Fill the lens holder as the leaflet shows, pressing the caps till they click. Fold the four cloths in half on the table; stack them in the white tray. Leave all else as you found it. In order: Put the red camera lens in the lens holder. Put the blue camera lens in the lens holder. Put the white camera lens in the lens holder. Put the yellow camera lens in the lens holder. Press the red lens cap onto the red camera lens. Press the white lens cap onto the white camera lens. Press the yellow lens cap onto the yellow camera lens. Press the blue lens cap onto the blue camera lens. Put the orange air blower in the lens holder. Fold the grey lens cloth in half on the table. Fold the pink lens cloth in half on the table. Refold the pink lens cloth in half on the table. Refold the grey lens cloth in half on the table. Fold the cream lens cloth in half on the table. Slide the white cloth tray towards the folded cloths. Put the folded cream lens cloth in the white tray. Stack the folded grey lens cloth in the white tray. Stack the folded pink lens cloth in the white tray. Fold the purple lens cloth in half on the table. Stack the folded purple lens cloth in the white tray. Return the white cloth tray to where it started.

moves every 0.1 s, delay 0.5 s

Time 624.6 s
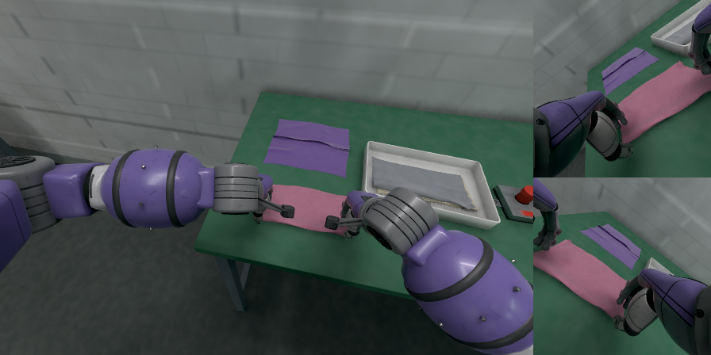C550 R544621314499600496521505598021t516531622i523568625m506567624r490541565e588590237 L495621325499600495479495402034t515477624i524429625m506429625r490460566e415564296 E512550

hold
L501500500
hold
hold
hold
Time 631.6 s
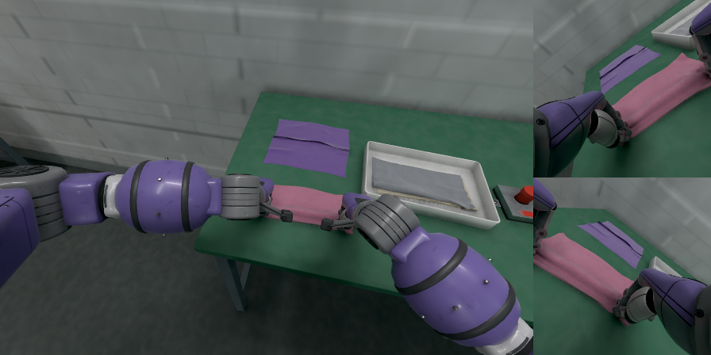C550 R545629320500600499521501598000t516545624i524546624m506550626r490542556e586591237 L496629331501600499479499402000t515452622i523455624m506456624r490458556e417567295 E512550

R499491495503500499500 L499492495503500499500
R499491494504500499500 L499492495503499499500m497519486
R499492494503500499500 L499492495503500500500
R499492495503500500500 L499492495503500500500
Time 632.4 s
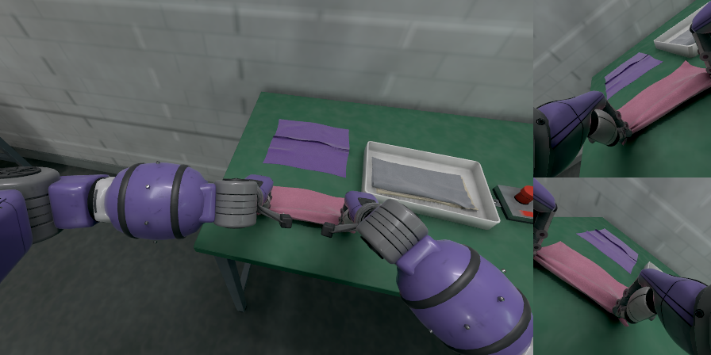C550 R544623317501600507521493598000t516545624i524546624m506550626r490543556e588591234 L496623328502600506479506402000t515451622i524455624m506455625r490457555e415567294 E512550

L500499500
R500493502501500499500 L500493501502500500500
R500485504503500499500 L500485503503500499500e498493504
R501480506504500499500i492480489 L500481505504500499500e498491505
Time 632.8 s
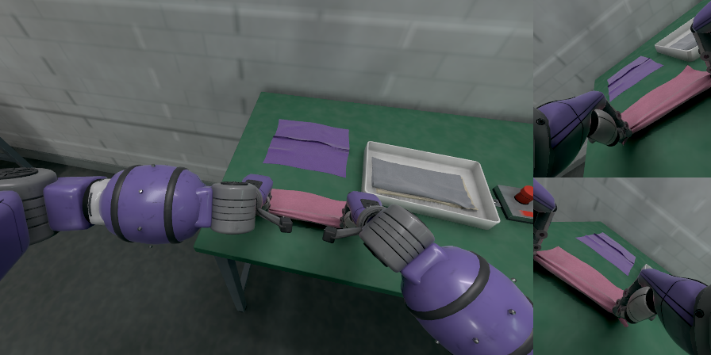C550 R544621316501600509521491597000t516545624i524546624m506550626r490543556e588591233 L496622327502600508479508403000t515451622i524455624m506455625r490457555e414567294 E512550

R502480506504500499500 L501480505504500499500
R502480506504500499500e504494509 L501479506504500500500
R502481507503500499500 L501480506503500500500
R502480509503500499500 L502480508503500499500
R502479511503501499500 L502479510503500499500
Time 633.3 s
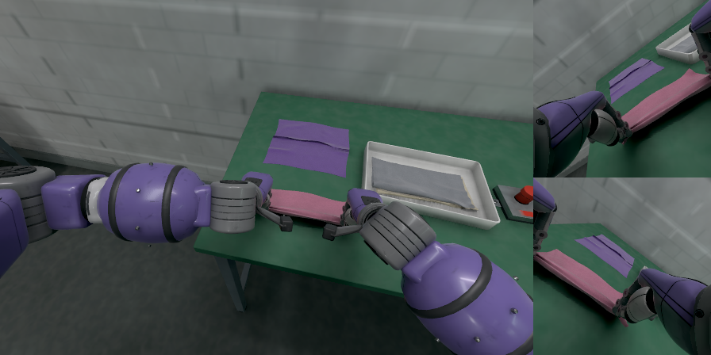C550 R544617318502599511520489597000t516546624i524547625m506550626r490543556e588590234 L496617328503599511480512403000t515451622i524455624m506455625r490457555e413565295 E512550

R502479512503500499500 L502479511503500500500
R503479513503500499500 L503479513503500499500
R503479513503500500500 L503480513503500499500e502489506
R503479513503500500500t506540474 L502479513504500500500
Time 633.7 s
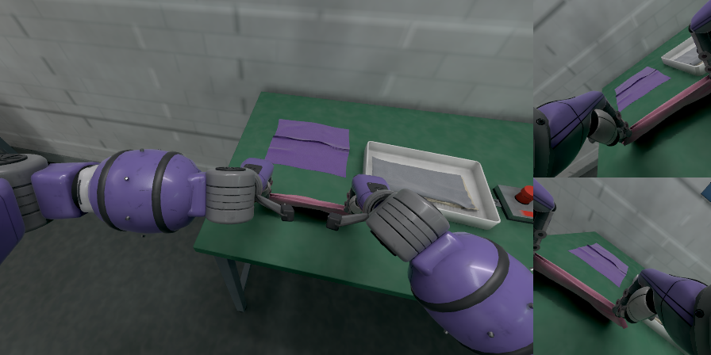C550 R545608321503599517520483596000t516546624i524547625m506550626r490543556e590588238 L496608331504599517480517404000t515451622i524455624m506455625r490457555e413562297 E512550

R503481513503500499500 L502481513503500500500
R503484513503500499500 L502483514502500499500
R503486513 L502485514502500499500
R503486512502500500500m497476484 L502486513503500500500
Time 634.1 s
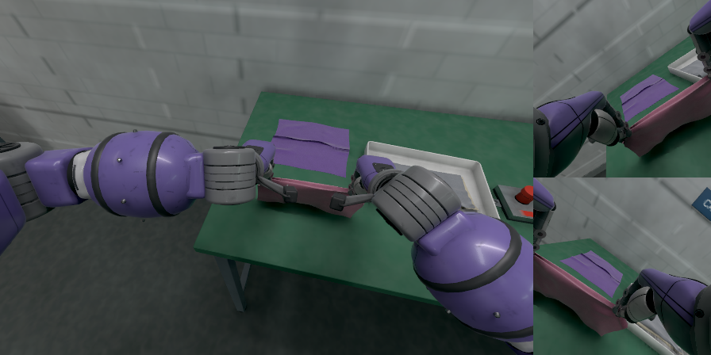C550 R546599326505598521520478596000t516546623i524547625m506550626r490543556e589586244 L498599336505598521480521404000t515451622i524455624m506455625r490457555e414558299 E512550

R502491508 L502491508502500500500
R501496503
hold
hold
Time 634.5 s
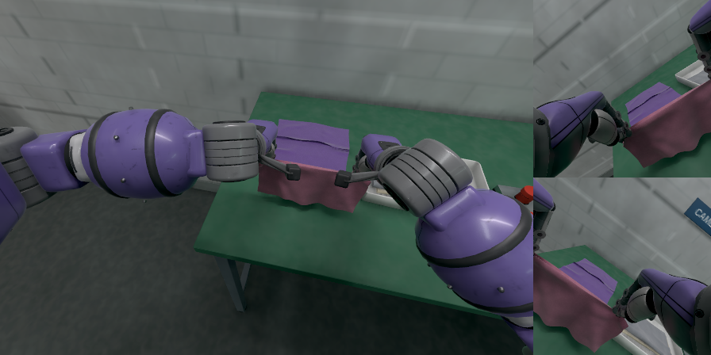C550 R547591333505597525520474594000t516547624i524547625m506550626r490543556e588584249 L499591343506597525480526406000t515451622i524455624m506455625r490457555e415555301 E512550

hold
hold
hold
hold
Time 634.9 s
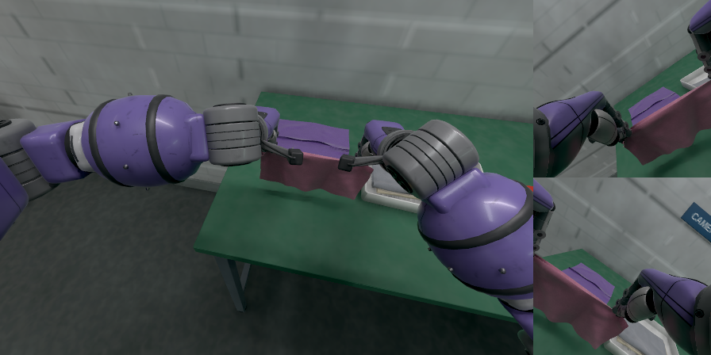C550 R548588335505596526520473594000t516547624i524547625m506550626r490543556e588583251 L499588345506596527480527406000t515451622i524455624m506455625r490457555e416554302 E512550

hold
hold
hold
hold
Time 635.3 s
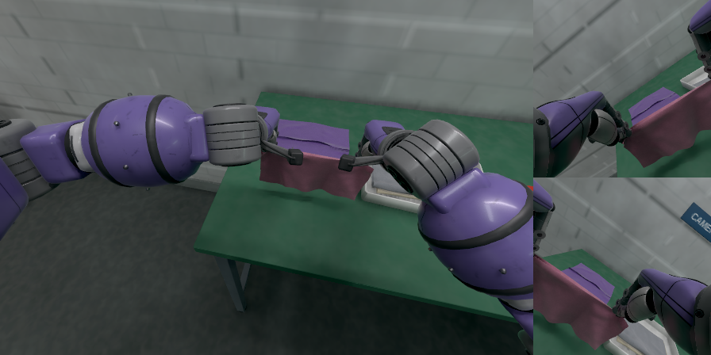C550 R548588335505596526520473594000t516547624i524547625m506550626r490543556e588583251 L499588345506596527480528406000t515451622i524455624m506455625r490457555e416554302 E512550

hold
hold
hold
B500499500
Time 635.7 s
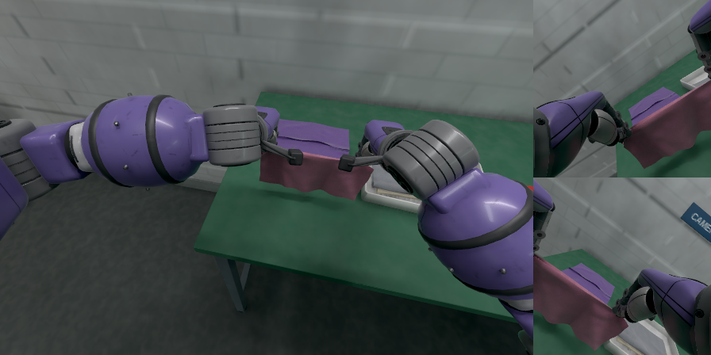C550 R548588335505596526520473594000t516547624i524547625m506550626r490543556e588583251 L499588345506596527480528406000t515451622i524455624m506455625r490457555e416554302 E512550

B502496498
B504491496
L501500501 B506485494
B508480492
B511475490
B512471488
B513468486
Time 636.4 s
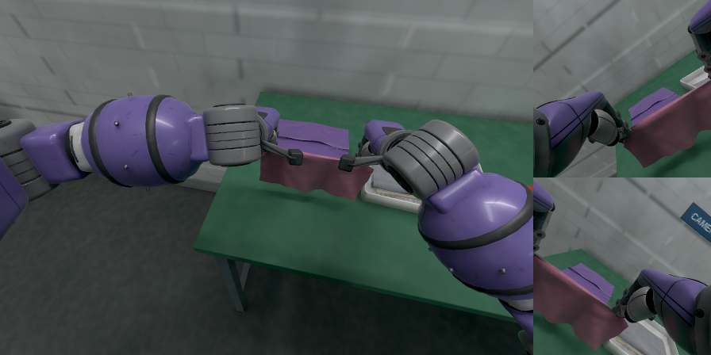C550 R548588335505596527520473594000t516547624i524547625m506550626r490543556e589583251 L500588345506596527480528406000t515451622i524455624m506455625r490457555e417554302 E512550

B514465485
B515464485
B516463485
B515463485
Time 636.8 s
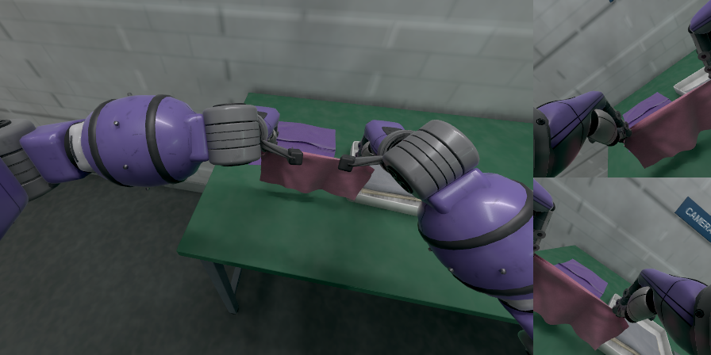C550 R548588335505596527520473594000t516547624i524547625m506550626r490543556e590583251 L499588345506596527480528406000t515451622i524455624m506455625r490457555e418554302 E512550

B514465485
B514467486
B513471487
R500500501 B511475489
